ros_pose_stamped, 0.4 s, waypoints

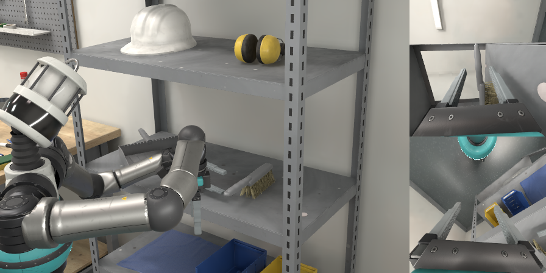R 399 40 77, 0 0 -100, 0 100 0, 80. L 501 276 69, 65 -75 -7, -11 0 -99, 54. Camera 305 -1161 763, 10 93 -35, 99 -12 -4
right_pose: {position: {x: 0.3987, y: 0.0402, z: 0.0769}, orientation: {x: 0.000, y: -1.000, z: 0.000, w: 0.000}}
right_gripper: {position: 0.0800}
left_pose: {position: {x: 0.5007, y: 0.2756, z: 0.0688}, orientation: {x: -0.284, y: 0.676, z: -0.646, w: 0.212}}
left_gripper: {position: 0.0544}

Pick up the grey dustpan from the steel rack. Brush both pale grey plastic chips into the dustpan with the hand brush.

right_pose: {position: {x: 0.4115, y: 0.0533, z: 0.0892}, orientation: {x: -0.093, y: -0.995, z: -0.031, w: -0.014}}
left_pose: {position: {x: 0.4891, y: 0.3050, z: 0.0819}, orientation: {x: -0.465, y: 0.632, z: -0.604, w: 0.144}}
